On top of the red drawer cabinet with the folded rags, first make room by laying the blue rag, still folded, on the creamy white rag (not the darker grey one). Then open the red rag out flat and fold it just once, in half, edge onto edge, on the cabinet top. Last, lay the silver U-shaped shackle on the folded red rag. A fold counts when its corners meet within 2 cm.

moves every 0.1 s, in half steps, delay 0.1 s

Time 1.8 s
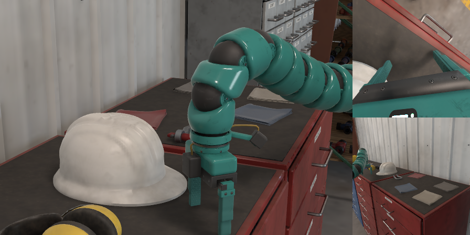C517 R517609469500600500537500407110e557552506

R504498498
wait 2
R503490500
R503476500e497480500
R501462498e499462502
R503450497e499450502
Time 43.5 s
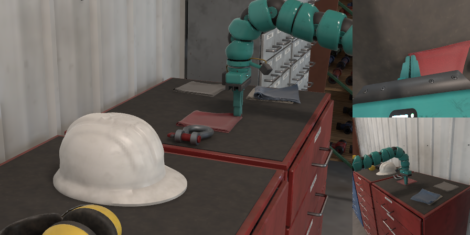C517 R548610629502600499463500407002e596542603

R503498500500500500506
hold
hold
R503498497
hold
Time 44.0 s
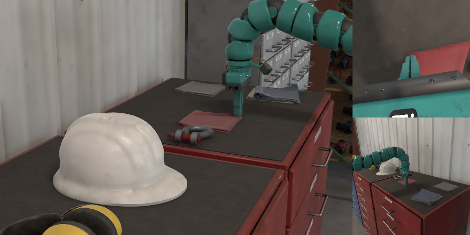C517 R548610629502600499463500407002e596542603

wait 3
R496480492500504500500
R489462486500510500500
R476458473500526500500
R462466461500542500500
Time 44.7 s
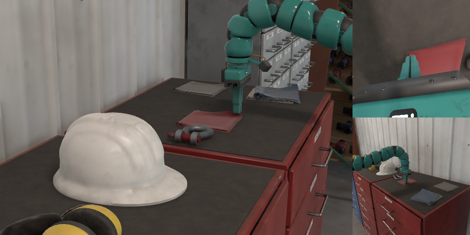C517 R545604626502600499455500411002e594540602

R447470454500554500500
R435470453502562501500
R423470461503564503500
R419472473503564503500
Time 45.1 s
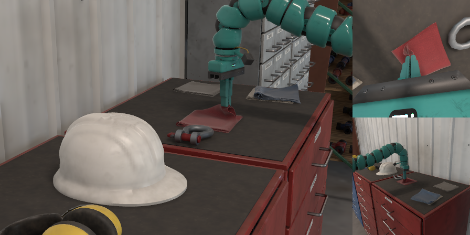C517 R534599618501600499426500433002e582537597

R419474486503562505500e425454478
R421478496507562508500
R429480505507560513500
R433484513511556522500e466502485
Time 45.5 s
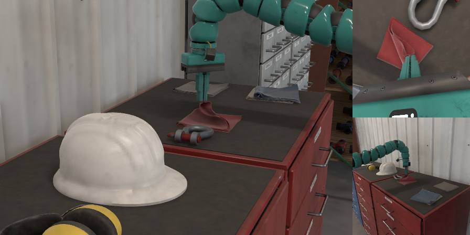C517 R517594616498600502404498472002e568528592

R440494521511556527500e487542494
R439502531512558533500
R439508538511558537500
R442516543509558540500
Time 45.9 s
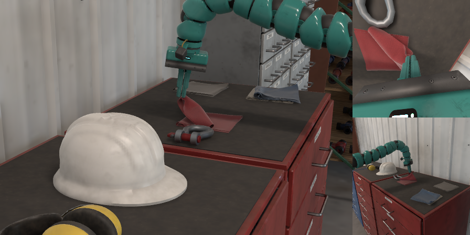C517 R503593621482598513403480512002e566535590

R446518551506556543500
R449520557504554547500
R456526564502552548500
R464530574501552547500
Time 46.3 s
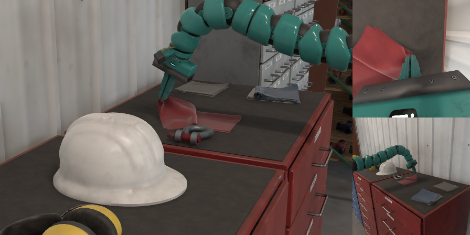C517 R491598631462589526425454547002e565549590

R474536577498550544500
R484534577497544542500
R494532567498536534500e507550516
R500520551498526524500e504528514
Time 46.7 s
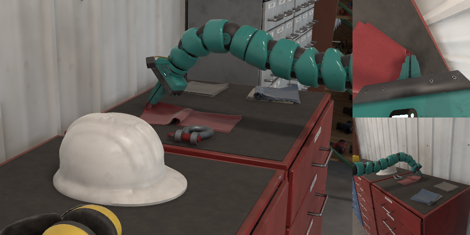C517 R485606648448576540463438570002e566562592

R505510532499516517500e506518512
Re504508508
R505500504
hold
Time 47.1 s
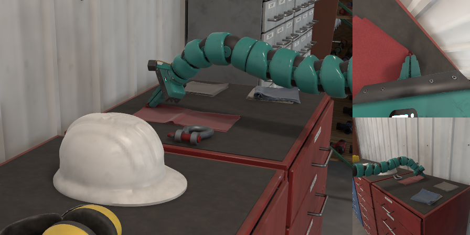C517 R485608653446572543473437572002e566565593

hold
hold
hold
R504496501
R504494501
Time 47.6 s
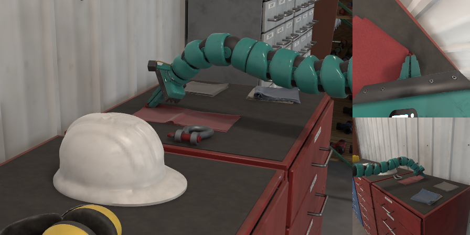C517 R485608653446572543473436572002e566565593

hold
hold
R504498498
hold
R504498498500500500522
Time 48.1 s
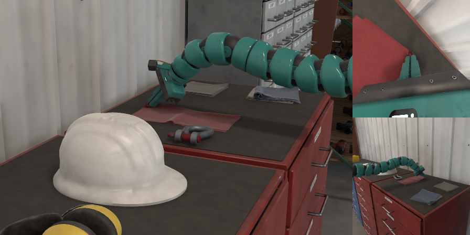C517 R485608653446572543473436572002e566565593

hold
hold
hold
hold
hold
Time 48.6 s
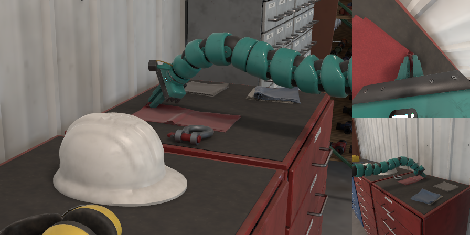C517 R485607653446572544473436572024e567565593

R503500497
R503482497
R504460495500498497500
R516450487506486487500
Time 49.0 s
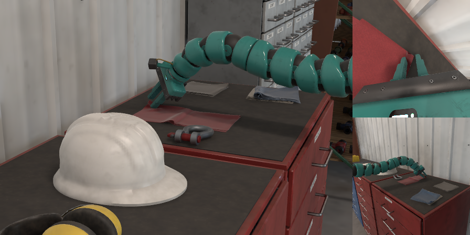C517 R485604653446572543473436572024e566562593

R531460474512472476500
R539480465515460466500e516466505
R544494458516454459500e517458508
R548500457515448456500e518456507
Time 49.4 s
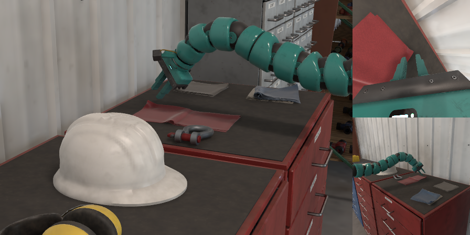C517 R490598648451578539448438558024e570558593

R548498457513446459503e520454511
R550500458511444460500e521454512
R551500459511442460500e518456509
R551504456509442461500e514460509
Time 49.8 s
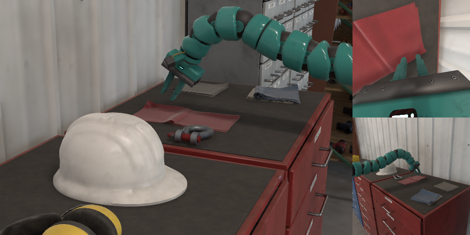C517 R499598639461587531416453526024e574550593

R551502456506440464500
R549498455504440467500
R551500456502438466500
R549502455501438467500
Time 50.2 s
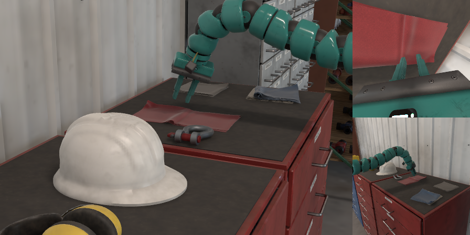C517 R509599630472594521404475485027e578544594

R550500458498438470500
R551500456495436471500
R551500456494436472503
R551502456493436474500
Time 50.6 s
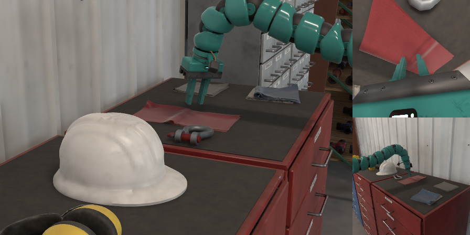C517 R518599622485598511418494443027e580541593

R550502458490436477500
R545502460489440478500
R540502463491448482500
R531502471493462487500
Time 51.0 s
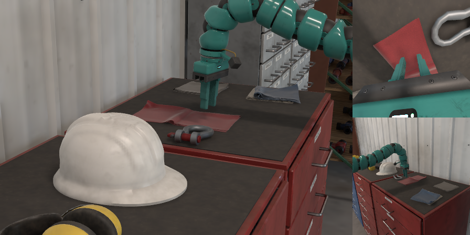C517 R527600614497600502449500414030e581539593

R524500480492474491500
R513498490497486495500
hold
hold
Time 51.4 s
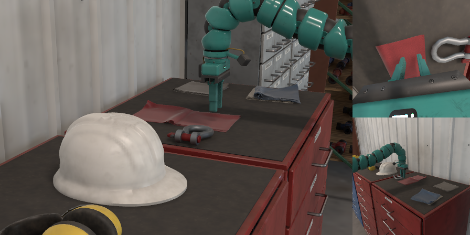C517 R530600610502600499463499407030e581539593

hold
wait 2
R503500497
hold
hold
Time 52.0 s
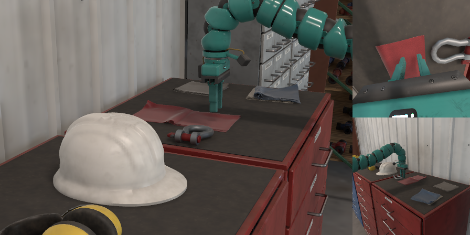C517 R530600610503600499463500407030e581539593

hold
R515506491497500495500
R525516482496500489500
R533526472494500485500
R537530471494500482500
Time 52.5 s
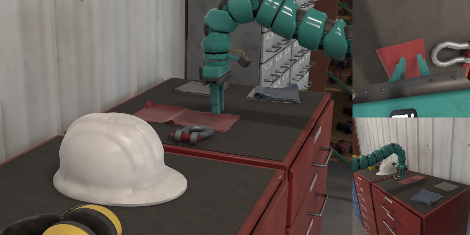C517 R533603608507600497463500407030e580540592

R529530477496500486500
R518526487498500490500
R509514492
Re497464503
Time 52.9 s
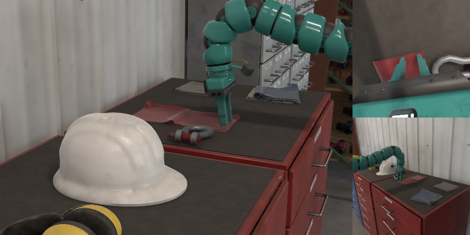C517 R538609604517598494463500407030e579543591

R503498497
Re499462504
Re499462504
Re499462504
Re499462504
R503500497
R503506497
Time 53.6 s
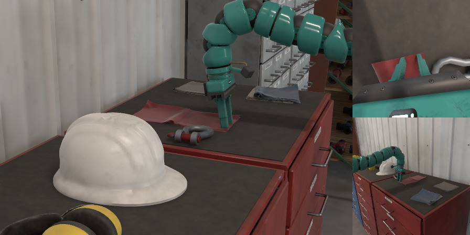C517 R538609604517598494463500407030e579543591

R503508497
R504504498
Re501488506
hold
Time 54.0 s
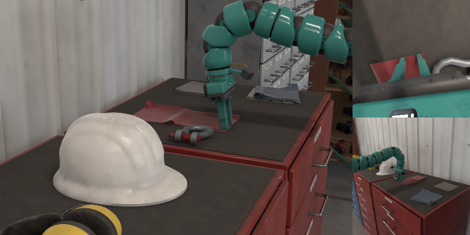C517 R538610604516598494463500407030e579542591

R504500498500502500500
hold
R503500500
hold
hold
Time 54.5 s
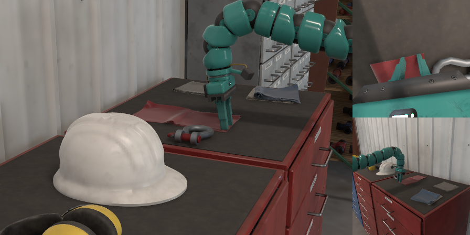C517 R538610604516598493463500407030e580542591

R503498500500500500496
hold
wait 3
R504498498500500500496
hold
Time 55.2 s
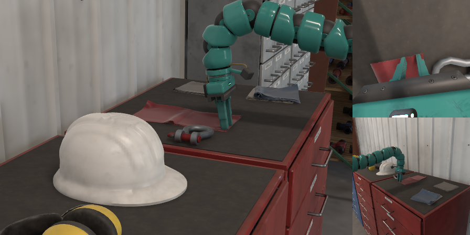C517 R538610604516598493463500407023e579542591

R503498500500500500496
hold
R504500498502500501496
hold
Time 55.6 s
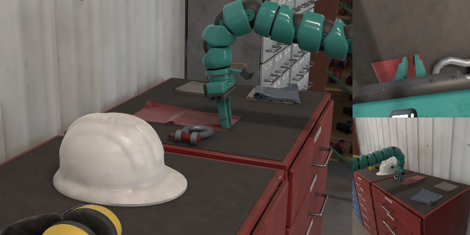C517 R538610604516598493463500407015e580542591

R504498498500500500496
hold
R501498498500500500497
hold
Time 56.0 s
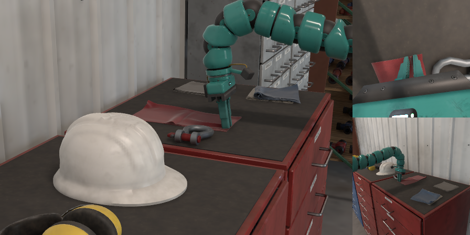C517 R538610604516598493463500407006e580542591

R504498498500500500497
hold
hold
hold
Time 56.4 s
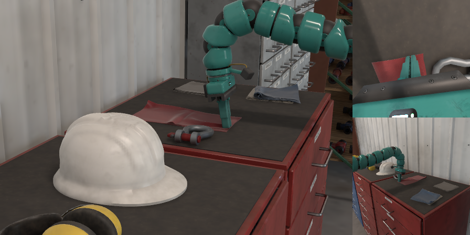C517 R538610604516598493463500407002e580542591

hold
R495488509503500505506
R484476520504500511500
R475464531507500516500
R470458537508500519500
R474458535508500519500
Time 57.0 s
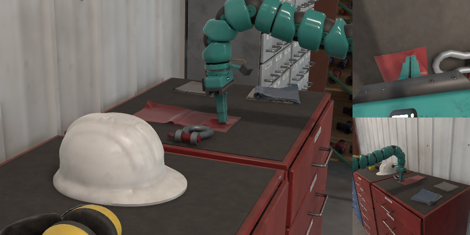C517 R533604610507600497463500407003e580539593

R480468528506500515500
R490482512504500508500
R497492503
hold
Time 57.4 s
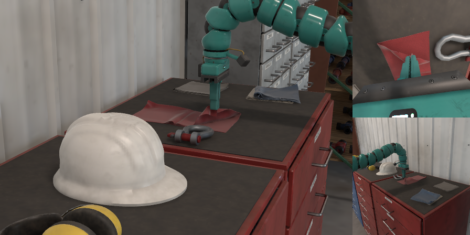C517 R529600614500600500463500407003e581538594

hold
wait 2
R499492517502500501500
R493484541502500504500
R489478561505500507500
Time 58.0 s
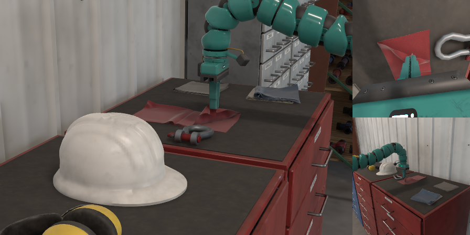C517 R529599616500600500463500407003e580536596

R489478574507500508500
R499482581510500510500
R510488583514500511500
R526492583512500510500e524524534
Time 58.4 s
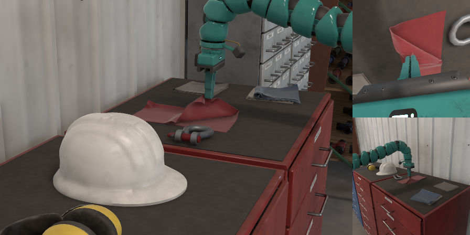C517 R527596632494600504463502407003e580532602

R537498579509500508500e522528536
R546510573
R556512568
R562520557503500500500
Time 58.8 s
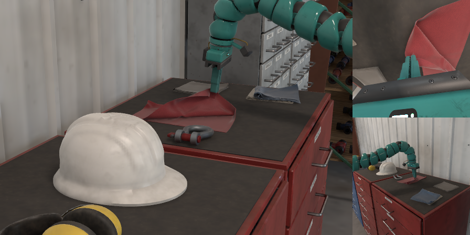C517 R534597648490599509463505407003e586536609

R569526548
R572530538500500497500
R575534528495500493500
R580534516489500488500
